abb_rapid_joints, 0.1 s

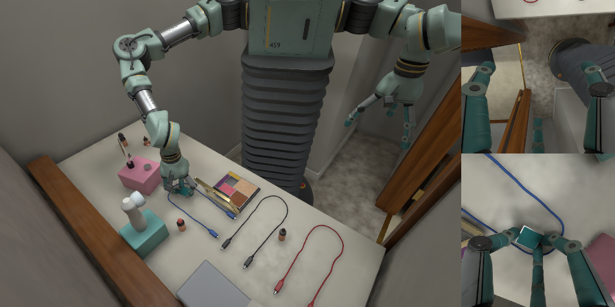R joints 79 45 -112 89 -118 71 -47, 499 -299 18, 0 0 -100, -27 -96 0, 30, tips 0 -42 147, 12 7 146, -12 7 147. L joints 81 61 -70 133 -130 127 -63, 359 275 260, 0 0 -100, 0 -100 0, 142, tips 0 82 147, 71 -41 147, -71 -41 147. Torso joints 435. Base. Camera 950 4 652, -71 -18 -68, -22 97 -3
T_ROB_R: MoveAbsJ [79.0,45.2,-111.5,89.0,-118.2,71.3,-46.9], vmax, fine, tool0;
T_ROB_R: g_MoveTo 30.1;
T_ROB_R: Set_thumb [0.0,-41.8,147.1];
T_ROB_R: Set_index [11.7,6.6,146.4];
T_ROB_R: Set_middle [-12.2,6.8,146.5];
T_ROB_L: MoveAbsJ [81.4,61.2,-70.5,132.9,-129.9,126.8,-63.5], vmax, fine, tool0;
T_ROB_L: g_MoveTo 142.1;
T_ROB_L: Set_thumb [0.0,82.0,146.6];
T_ROB_L: Set_index [71.1,-41.1,146.5];
T_ROB_L: Set_middle [-71.1,-41.0,146.5];
Set_torso [435.0];
Set_base [0.0,0.0,0.0];

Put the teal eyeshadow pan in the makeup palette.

T_ROB_R: MoveAbsJ [80.0,45.6,-111.6,89.8,-118.0,72.1,-47.1], vmax, fine, tool0;
T_ROB_R: g_MoveTo 27.4;
T_ROB_R: Set_thumb [0.0,-38.9,146.7];
T_ROB_R: Set_index [11.8,4.6,145.9];
T_ROB_R: Set_middle [-12.0,5.6,146.0];
Set_base [0.0,0.1,0.0];
